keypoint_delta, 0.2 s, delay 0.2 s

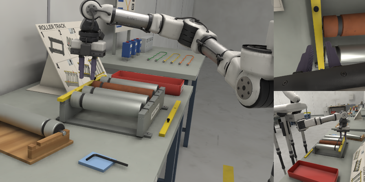R -150 258 1074, 0 100 1, 99 0 -11, 27. Base. Camera 377, 2 27 96, 100 -9 0

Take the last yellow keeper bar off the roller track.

R498525493502500507499500493 B500500500
